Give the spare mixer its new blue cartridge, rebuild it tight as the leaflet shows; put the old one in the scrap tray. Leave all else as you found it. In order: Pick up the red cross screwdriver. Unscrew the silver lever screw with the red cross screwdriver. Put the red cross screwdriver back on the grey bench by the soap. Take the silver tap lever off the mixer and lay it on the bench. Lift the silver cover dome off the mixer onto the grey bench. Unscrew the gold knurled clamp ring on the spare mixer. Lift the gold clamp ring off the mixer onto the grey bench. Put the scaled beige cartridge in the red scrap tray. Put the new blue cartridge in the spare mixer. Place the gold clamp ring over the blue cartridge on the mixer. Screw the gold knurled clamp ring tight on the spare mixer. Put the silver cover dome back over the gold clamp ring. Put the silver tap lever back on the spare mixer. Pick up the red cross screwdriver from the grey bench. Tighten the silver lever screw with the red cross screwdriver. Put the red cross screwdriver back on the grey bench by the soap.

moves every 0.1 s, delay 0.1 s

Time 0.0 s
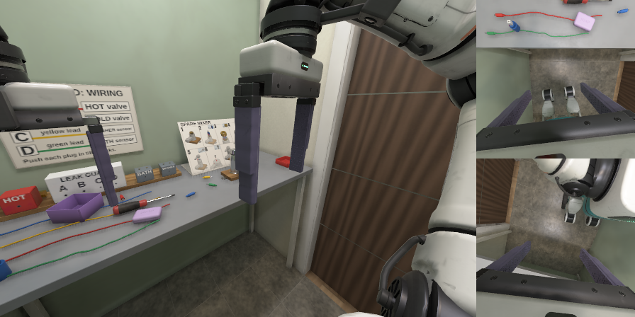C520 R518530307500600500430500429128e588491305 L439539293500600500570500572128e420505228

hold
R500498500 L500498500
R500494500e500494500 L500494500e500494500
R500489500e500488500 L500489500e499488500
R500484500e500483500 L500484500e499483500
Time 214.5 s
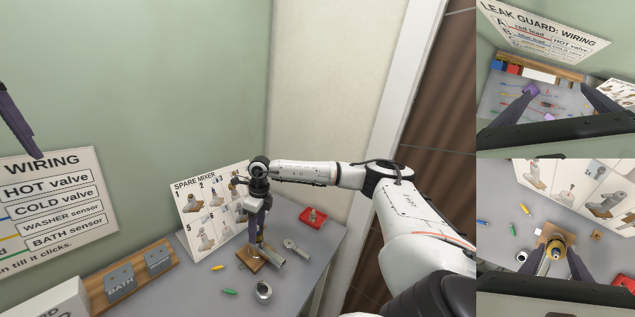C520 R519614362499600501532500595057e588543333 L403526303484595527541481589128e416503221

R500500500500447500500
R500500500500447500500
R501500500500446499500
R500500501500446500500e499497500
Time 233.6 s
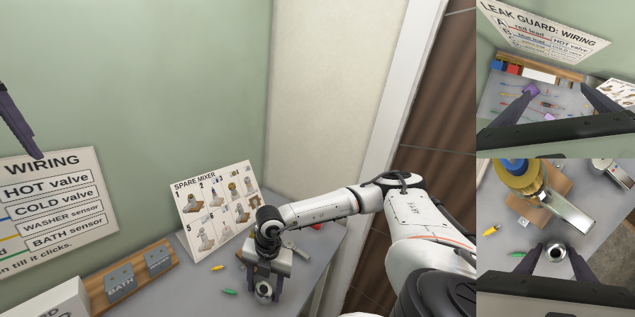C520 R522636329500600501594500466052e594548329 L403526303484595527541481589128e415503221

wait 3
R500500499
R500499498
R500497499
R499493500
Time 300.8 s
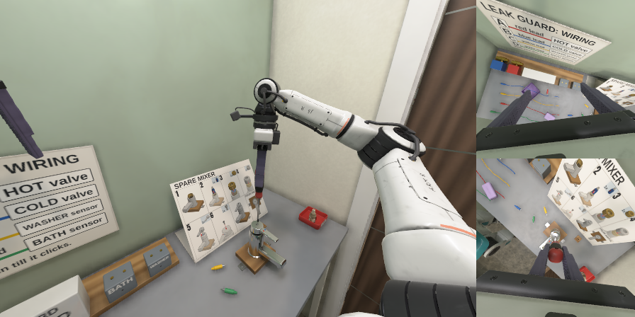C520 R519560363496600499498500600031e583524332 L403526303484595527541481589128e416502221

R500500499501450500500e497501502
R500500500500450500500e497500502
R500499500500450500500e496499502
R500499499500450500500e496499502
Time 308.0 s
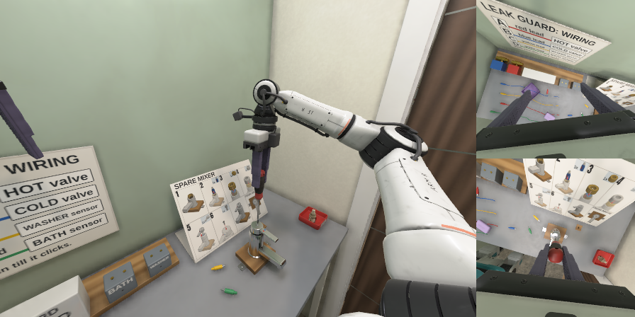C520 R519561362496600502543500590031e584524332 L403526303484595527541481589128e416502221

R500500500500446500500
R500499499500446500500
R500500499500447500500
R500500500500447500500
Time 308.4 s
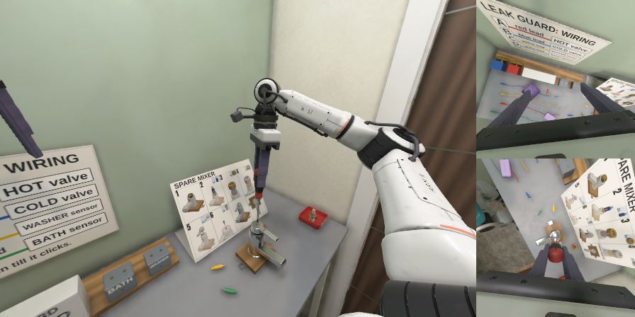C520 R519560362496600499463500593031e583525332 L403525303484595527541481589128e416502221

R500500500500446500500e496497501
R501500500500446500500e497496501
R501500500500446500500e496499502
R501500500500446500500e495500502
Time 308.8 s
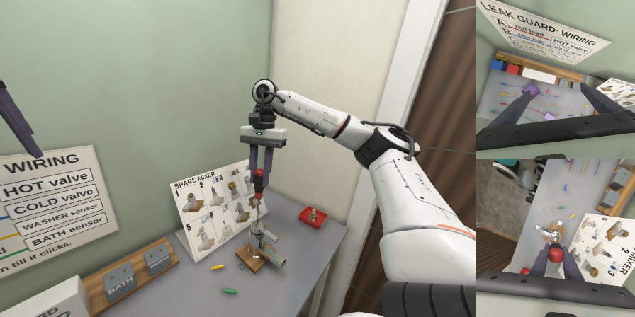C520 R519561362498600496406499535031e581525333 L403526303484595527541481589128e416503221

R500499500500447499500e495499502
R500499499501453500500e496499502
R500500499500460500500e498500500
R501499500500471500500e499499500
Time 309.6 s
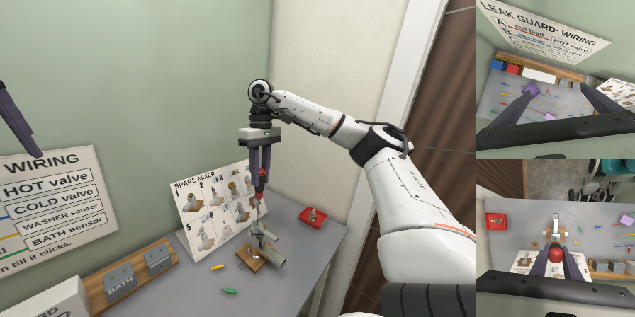C520 R520560362502600496420500440031e579524334 L403526303484595527541481589128e416502221

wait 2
R500500500
R500501500
R500503500
R500504500
R500504500500502500500
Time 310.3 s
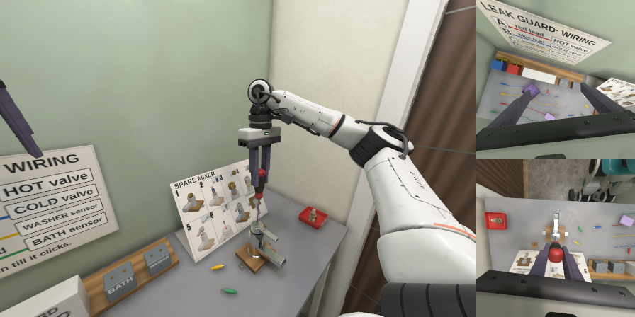C520 R520561362502600496420500440031e579524334 L403525303484595527541481589128e416502221

R500503500500506500500
R500502500500511500500
R500502500500517500500
R500502500500527500500
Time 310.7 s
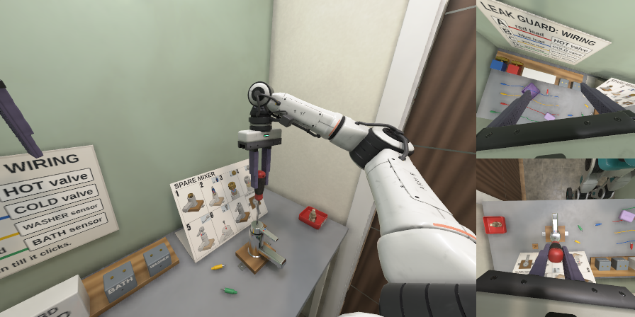C520 R520562362502600496415500448031e580525334 L403525303484595527541481589128e416502221

R499502501500536500500
R499502501500544500500
R499502501500549500500e505499498
R499502500500551500500e506498497
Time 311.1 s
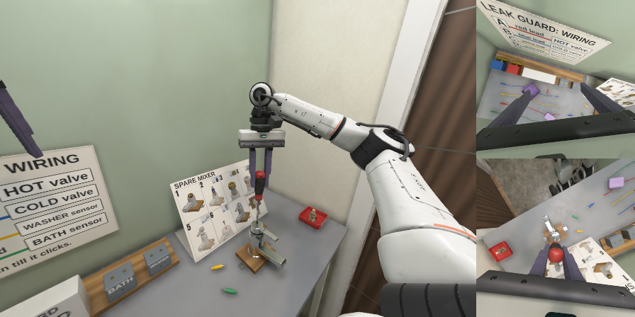C520 R519562362499600495400500508031e581525333 L403526303484595527541481589128e416502221

R500502500500553500500e505500497
R500502501500553500500e505502498
R500502502500552500500e504501498
R500502501500552500500e504500498
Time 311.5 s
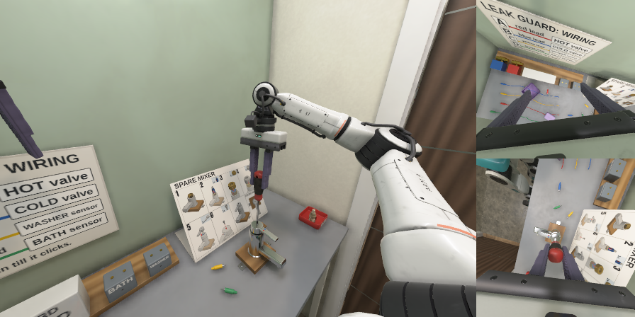C520 R519563362496600497437500577031e583525332 L403526303484595527541481589128e416503221

R500502501500552499500e503500498
R500502501500552499500e502499499
R500502501500553499500e502499499
R501502501500553500500e502499499
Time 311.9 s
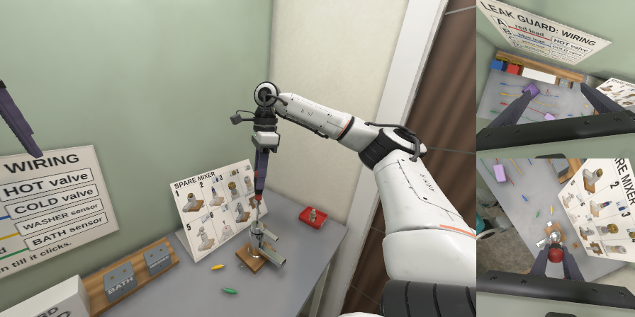C520 R518563363495600501512500599031e584525332 L403526303484595527541481589128e416502221

R501502501500552500500e501499499
R501502501500552499500e500498499
R501502500500552499500e498497499
R501502500500552499500e498496500
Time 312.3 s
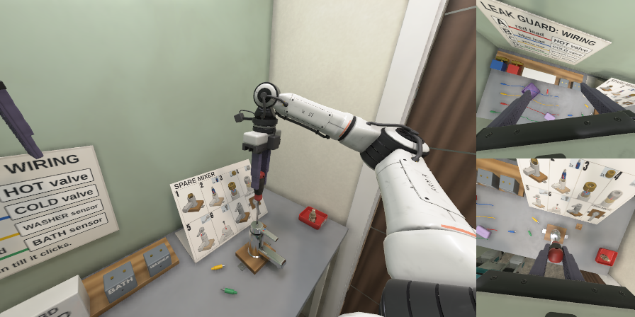C520 R519563363497600504573500568031e584524331 L403526303484595527541481589128e416502221

R501502500500553500500e498496500
R501502500499553500500e497495500
R501502500499553500500e496495500
R501502499499553500500e497495500
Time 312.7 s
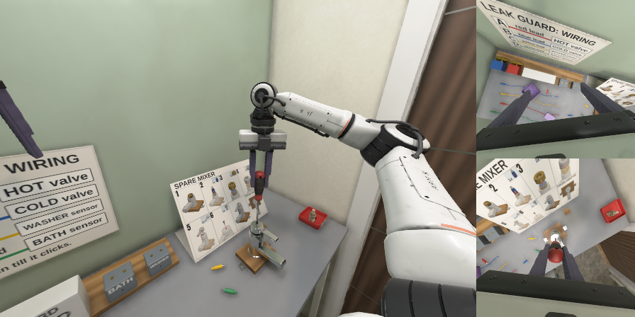C520 R519563363500600505600500494031e583522331 L403526303484595527541481589128e416502221

R501502499499552500500e496496500
R501503499499548500500e496496500
R500503499499541500500
R500503500499530500500
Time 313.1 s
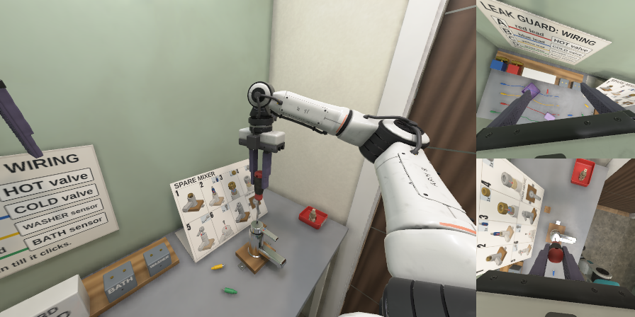C520 R520562363504600504563501422031e582519331 L403525303484595527541481589128e416502221

R500503500499519500500
R500503500499511500500
hold
hold
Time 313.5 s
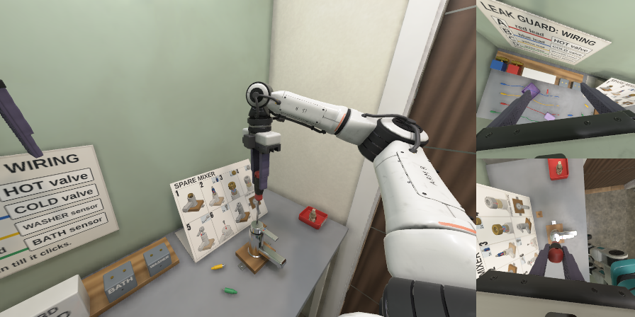C520 R520562363505600503544500410031e581519331 L403525303484595527541481589128e416502221

R500500500
R500497500
R500491500499500500500
R500485498499497500500
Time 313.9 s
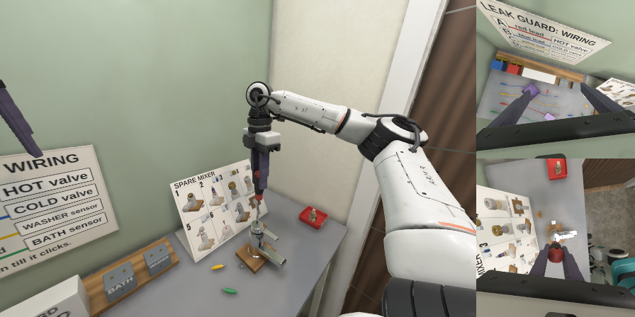C520 R520562363505600502543500410031e581519331 L403525302484595527541482589128e416502221

R497480496500489500500
R494487494500478500500
R492496493500466501500
R491501492499456501500e500500500
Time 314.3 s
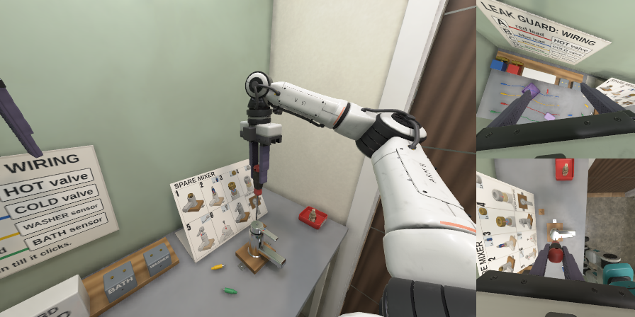C520 R519556362504600502559499419031e579517331 L403525303484595527541481589128e416502221

R490502490499451501500e499499501
R488502489499449501500e498501502
R488504489499448500500e497503502
R489503489499448500500e496502502
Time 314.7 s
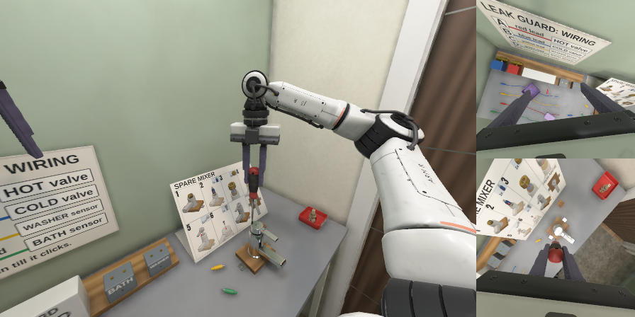C520 R513558357501600503599500489031e578518332 L403526303484595527541481589128e416503221

R489503489498449500500e495501503
R487503488498450500500e493500503
R484505484498453499500e489498504
R481508480498458498500e484496504
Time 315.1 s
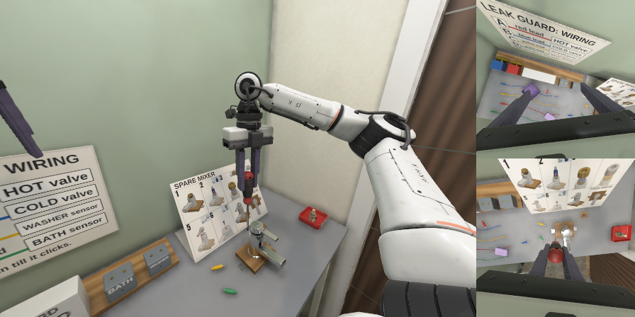C520 R507559351500600500579500562031e575517333 L403526303484595527541481589128e416502221

R475511474497465496500e476492505
R470513469496471495500e468490505
R468514467496475494500
R468515466497476493500
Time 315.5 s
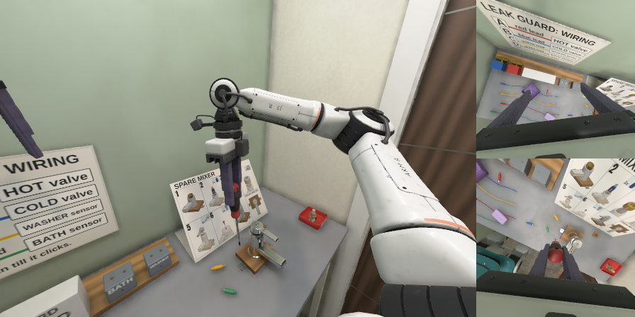C520 R497564341507600498542499591031e566514334 L403526303484595527541482589128e416502221

R468515467498476493500
R467515468499477493500
R467515468499477493500e448493493
R467515468500477493500e446494488
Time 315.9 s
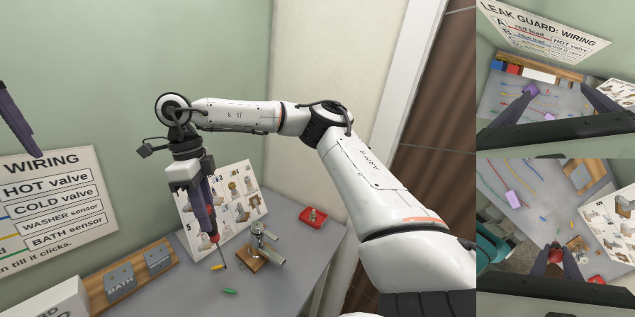C520 R483570326519598500506499600031e545511335 L403526303484595527541482589128e416502221

R467515468501477493500e445498485
R466516467501476493500e445502481
R466516467502476494500e446498473
R466515469503477494500e450495466
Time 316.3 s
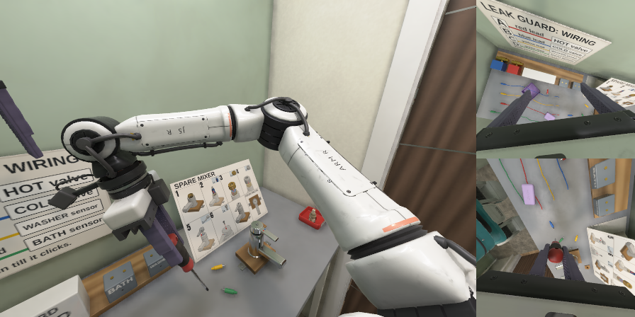C520 R468577311530595509469500595031e520510328 L403526303484595527541482589128e416502221

R469516473504479495500e455500467
R473519476504481496500
R480523483502486497500
R486526489501491498500
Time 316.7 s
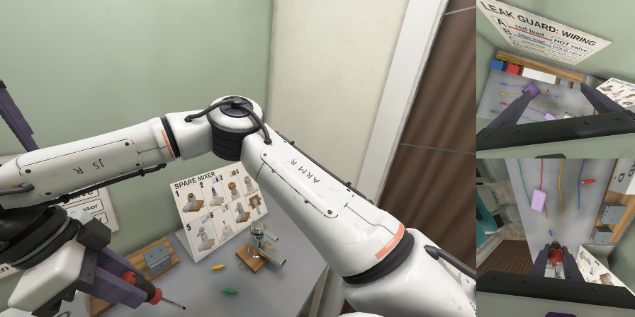C520 R455585298533591525440499580031e499510313 L403526303484595527541482589128e416502221

R492529495
R495530496500499501500
R493529493499500502500
R488528489497500503500
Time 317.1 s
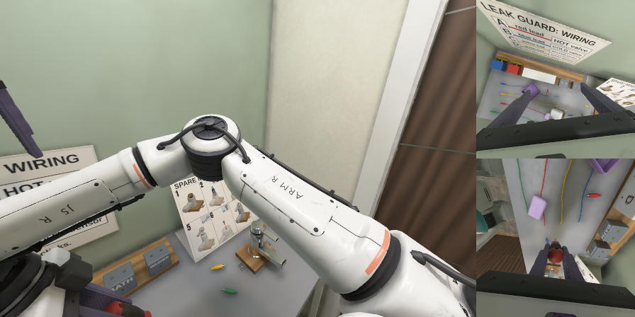C520 R450600294532590529433500574031e491519310 L403526303484595527541482589128e416502221

R483527485496500504500
R480529481495500506500
R480533482494500506500
R481533486494500506500
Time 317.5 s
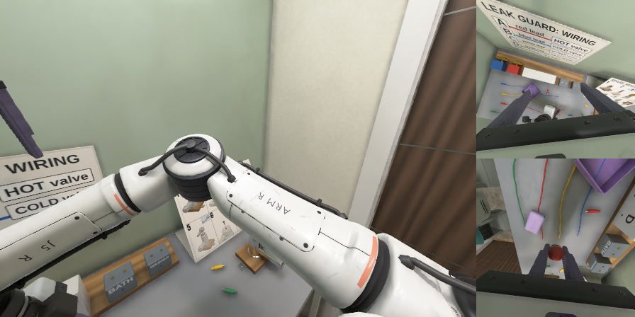C520 R442611287527593525433500574032e485527306 L403526303484595527541481589128e416502221

R483533486496500505500
R484533486497500505500
R487533488497500505500
R489533491497500504500
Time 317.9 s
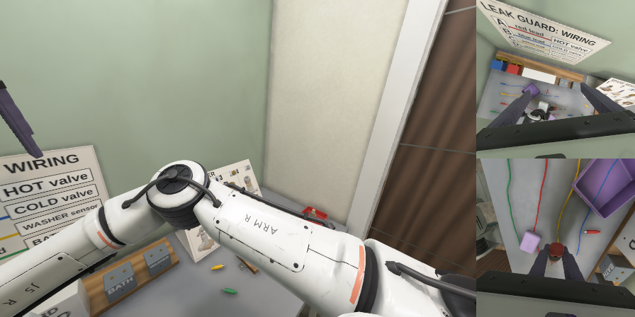C520 R436623282524595521433500574032e482534302 L403526303484595527541481589128e416502221

R492528494
R494522496
R496514497498500503500
R497508498
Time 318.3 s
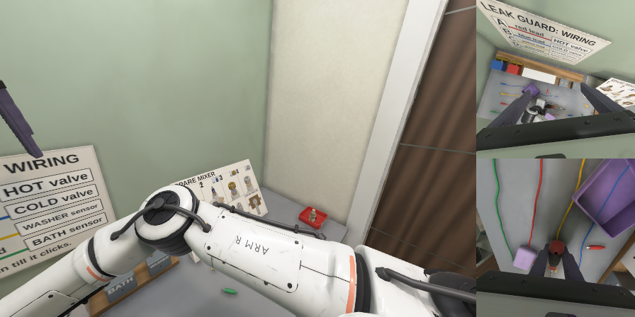C520 R433636279523595521433500575032e479543298 L403526303484595527541481589128e416502221

R498504499
hold
hold
R498502499498499502525
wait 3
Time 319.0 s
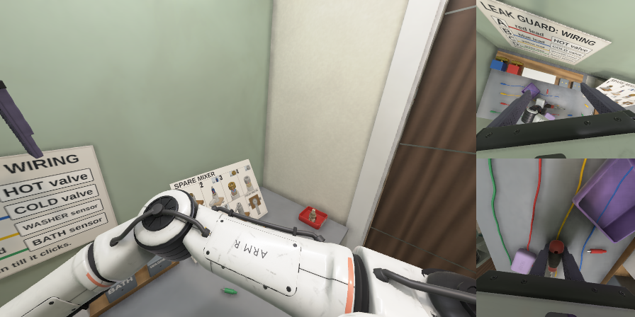C520 R432637278522596520433500575031e478544298 L403526303484595527541481589128e416502221

hold
hold
hold
hold
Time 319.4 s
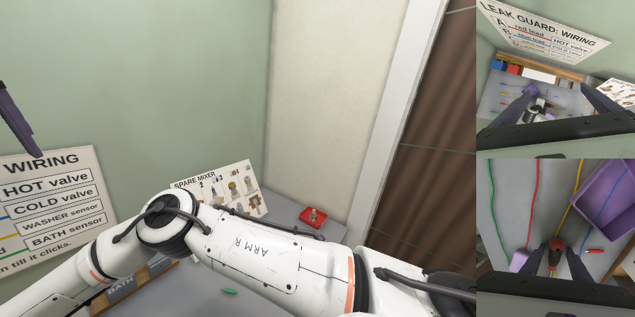C520 R431637279520596519433499574055e479543299 L403526303484595527541481589128e416502221

R502500497
R502496496
R500490497
R497483498
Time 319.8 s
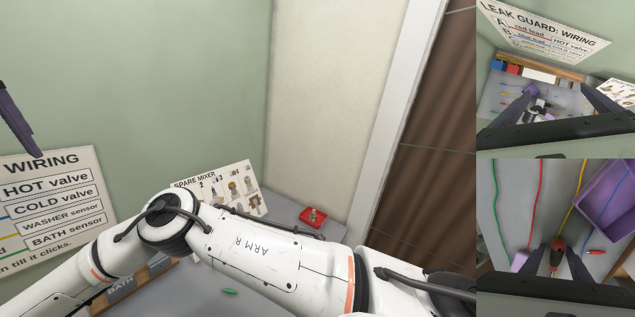C520 R432636278520596519433500574056e479543299 L403526303484595527541481589128e416502221

R496478497499500501500
R497473494498500501500
R499468493497500502500
R502466491496500504500
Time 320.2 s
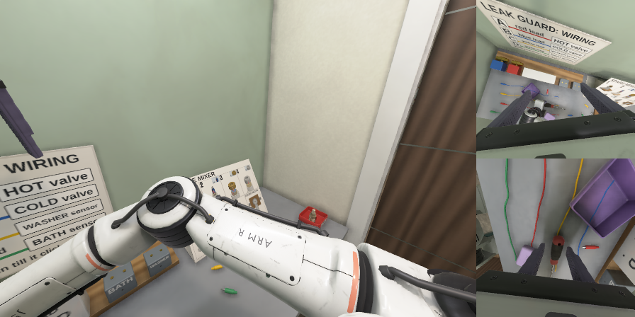C520 R430625276518597517433500574056e481535301 L403526303484595527541481589128e416502221

R504467491496500505500
R504470492496500504500
R503476493497500503500
R501485496498500502500
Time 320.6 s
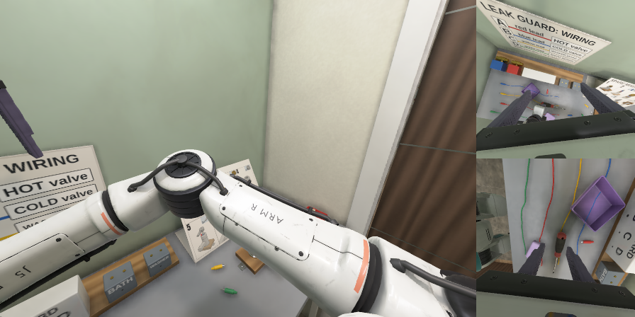C520 R431612272512599512433499574056e485528305 L403526303484595527541481589128e416502221

R500492498
hold
hold
hold
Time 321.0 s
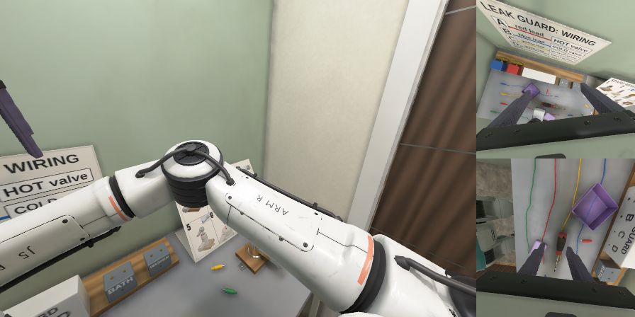C520 R432607271510599510433499574056e486526306 L403526303484595527541481589128e416502221

hold
hold
R501501500
hold
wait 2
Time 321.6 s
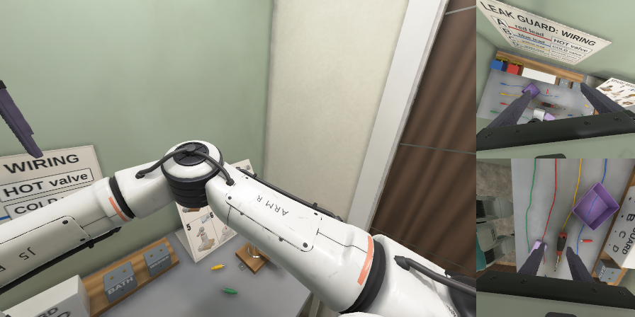C520 R432608271510599510433499574056e486526306 L403526303484595527541481589128e416502221

hold
hold
hold
hold
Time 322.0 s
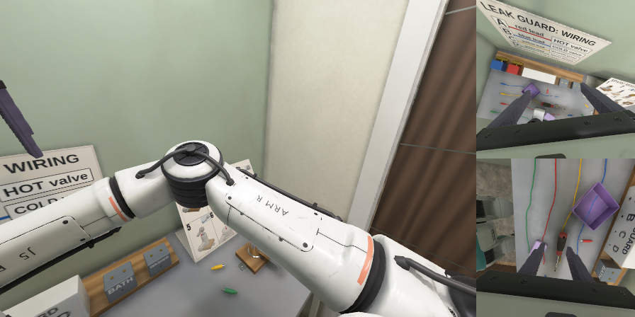C520 R432608271510599510433500574056e486526306 L403526303484595527541481589128e416502221

hold
hold
hold
hold
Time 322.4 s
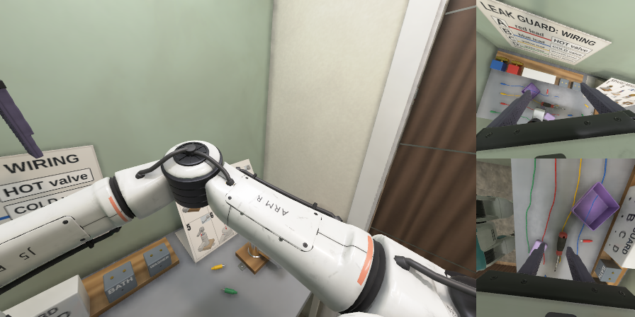C520 R432608271510599510433500574056e486526306 L403526303484595527541481589128e416502221

done
